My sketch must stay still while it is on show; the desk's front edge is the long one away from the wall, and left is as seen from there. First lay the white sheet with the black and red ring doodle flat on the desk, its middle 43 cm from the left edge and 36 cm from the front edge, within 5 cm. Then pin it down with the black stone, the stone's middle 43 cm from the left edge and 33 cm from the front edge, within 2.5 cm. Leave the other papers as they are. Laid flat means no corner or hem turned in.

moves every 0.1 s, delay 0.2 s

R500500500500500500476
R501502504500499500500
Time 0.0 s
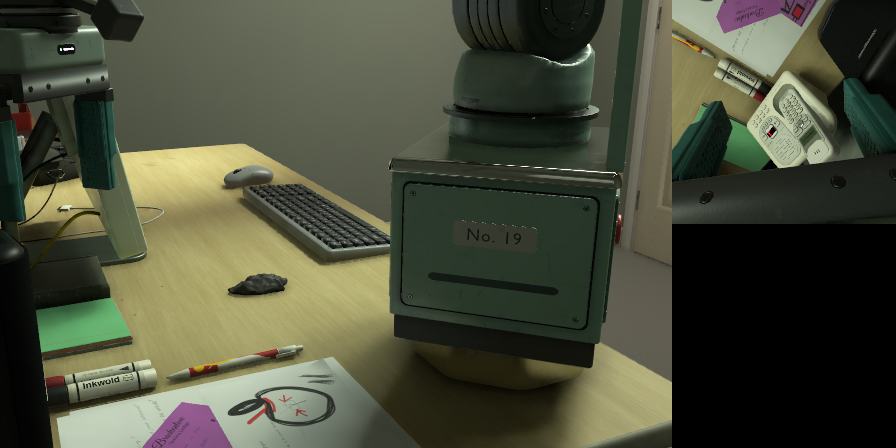C517 R444542396500600500465500406094e499431427

R503505510500497500474
R506509521500495500500
R510514533500492500500
R513519541500489500500
R514520544500488500500
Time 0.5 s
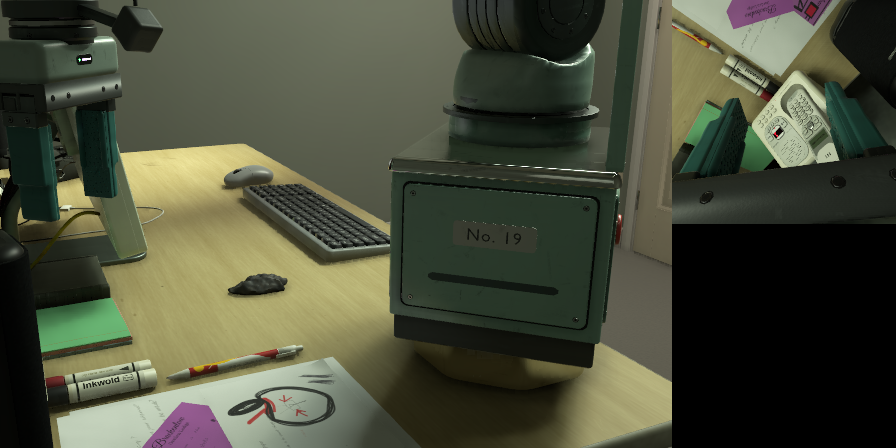C517 R446546405500600500472500404066e498430431

R514520545500489500500
R514521546500489500500
R514521545500488500500
R515521546500488500500
R515521547501488500500
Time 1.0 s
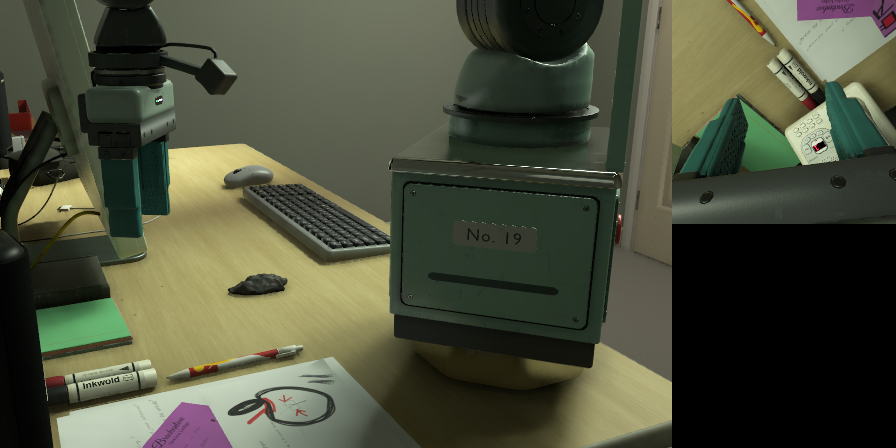C517 R454557429500600500494500400066e495429444

R514520546501488500500
R515521546500488500500
R515521546500489500500
R514521547500488500500
R514520546501488500500
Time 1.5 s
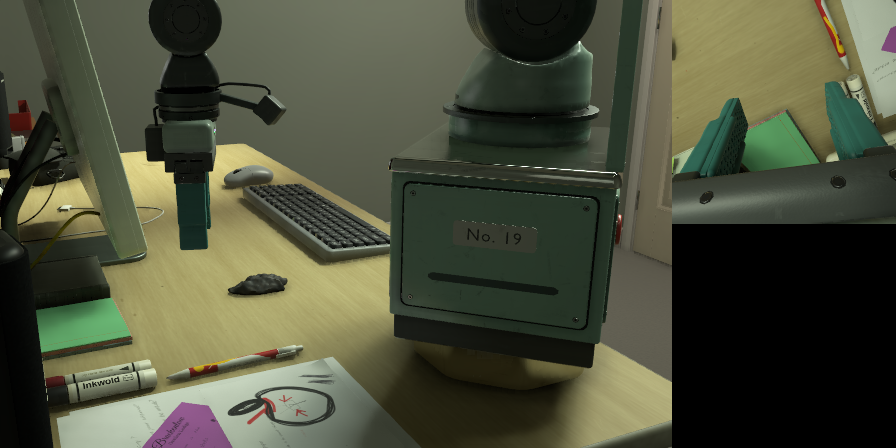C517 R462569455500600500517500401066e489433459

R515521547501488500500
R514521545500489500500
R514520545500489500500
R513519543501489500500
R510515534501491500500
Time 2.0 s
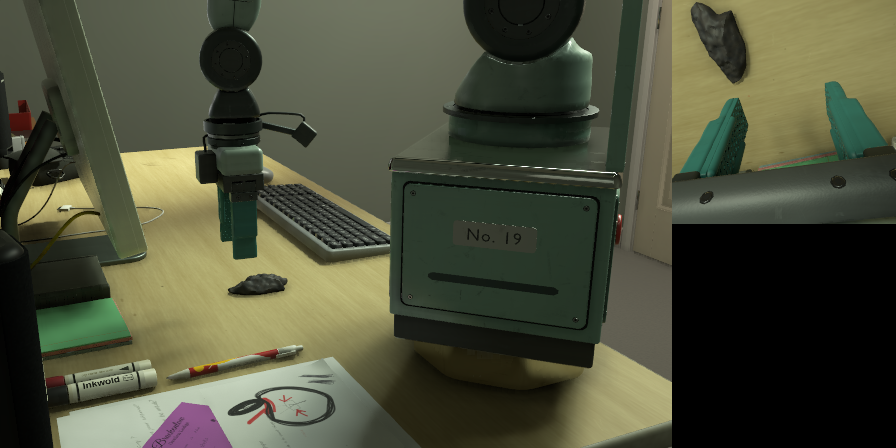C517 R469580480500600499538499408066e485441479

R507510523500494500500
R504505513
hold
hold
hold
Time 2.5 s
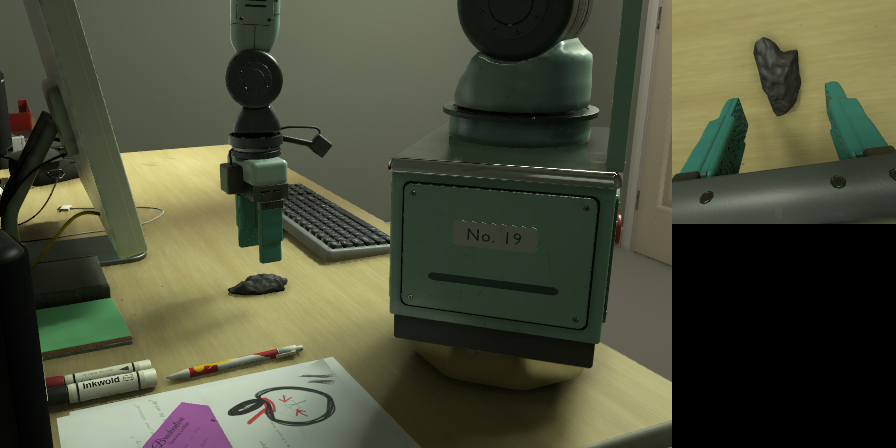C517 R473585491500600500547500412066e485446488

hold
R501505501
R502510502
R502517502500499500500
R503521502
R502522502
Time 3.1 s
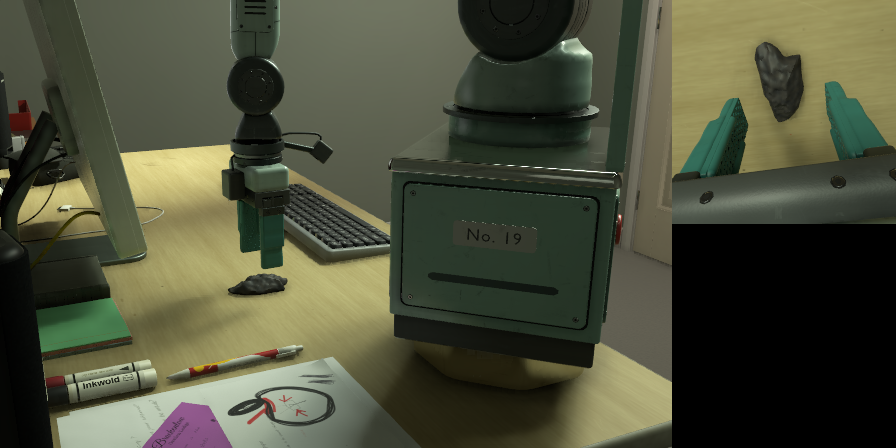C517 R473589492500600500547500412066e482449488

R501519502
R501513501
R500508500
hold
hold
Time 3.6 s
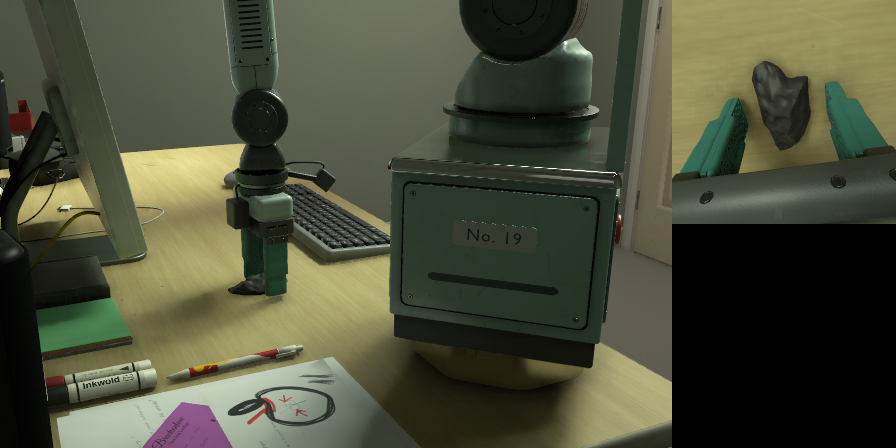C517 R474598493500600500548500412066e476458488

hold
R500500500500500500495
hold
R500500500500500500495
R500500500500500500495
hold
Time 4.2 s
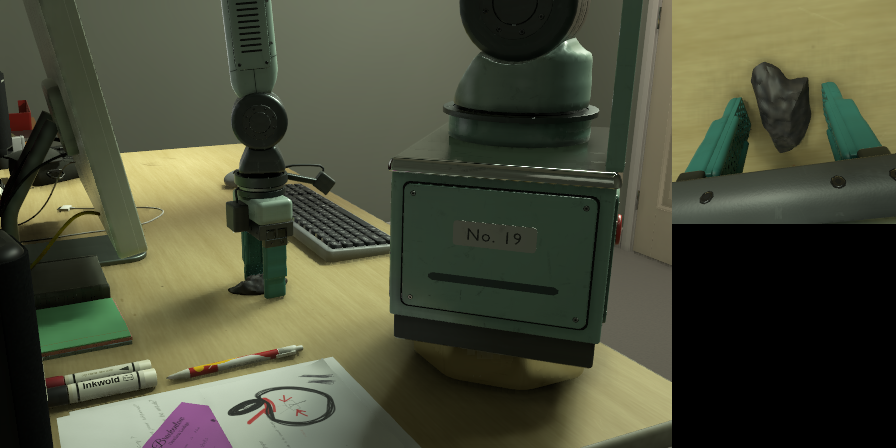C517 R474598493500600500548500412061e476458488

R500500500500500500495
hold
R500500500500500500495
hold
R500500500500500500495
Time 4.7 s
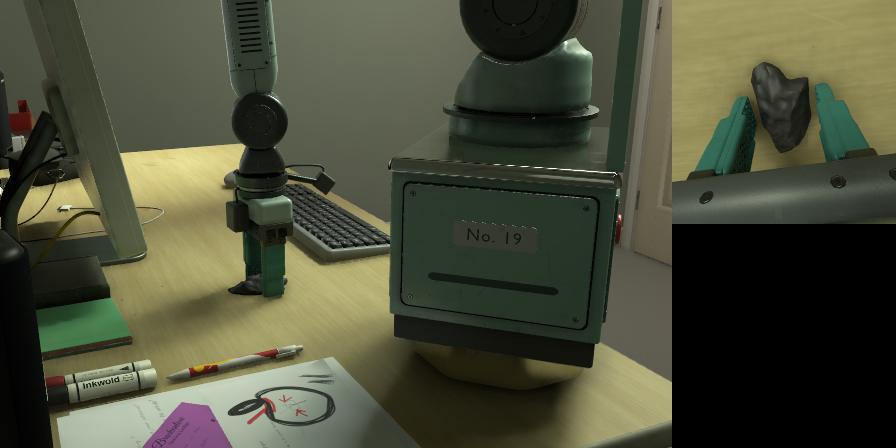C517 R474598493500600500548500412046e476458488

hold
R500500500500500500495
hold
R500500500500500500495
R500498500500500500504
